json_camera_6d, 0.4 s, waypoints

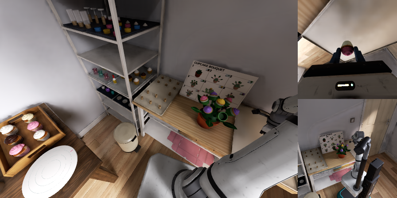R 638 229 543, 15 86 48, 90 -32 29, 42. Base. Camera 641, 0 -68 -74
{"arm": {"position": [0.638, 0.229, 0.543], "rotation": [-0.407, -0.393, 0.825, 0.901, -0.323, 0.290], "gripper": 0.042}, "base": [0.000, 0.000, 0.000]}

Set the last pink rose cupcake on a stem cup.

{"arm": {"position": [0.560, 0.159, 0.479], "rotation": [-0.078, -0.621, 0.780, 0.996, -0.009, 0.093], "gripper": 0.032}, "base": [0.000, 0.000, 0.000]}
